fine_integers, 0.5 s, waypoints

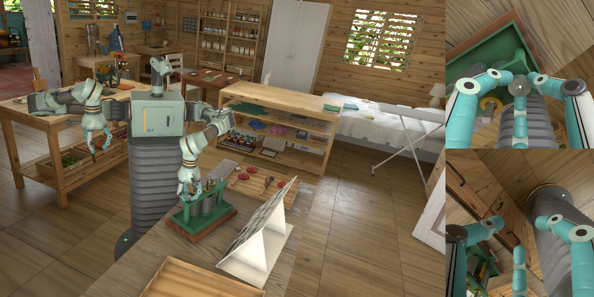R 410 -285 328, 0 0 -100, -96 29 0, 46, tips 0 -31 147, 27 16 147, -27 15 146. L 605 70 180, 0 0 -100, 56 -83 0, 22, tips 0 18 146, 17 -8 146, -18 -9 146. Base. Camera 1612 -157 910, -85 30 -43, 28 95 10
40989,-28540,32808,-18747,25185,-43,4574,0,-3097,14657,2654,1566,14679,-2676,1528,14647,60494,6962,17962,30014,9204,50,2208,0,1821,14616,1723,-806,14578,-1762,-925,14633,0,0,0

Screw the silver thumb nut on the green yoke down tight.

40958,-28519,32821,-18748,25180,-51,4584,0,-3058,14655,2669,1562,14674,-2662,1594,14641,60291,7055,17929,29777,-10019,24,707,0,199,13765,-376,-6,13477,538,136,13273,-17,8,6
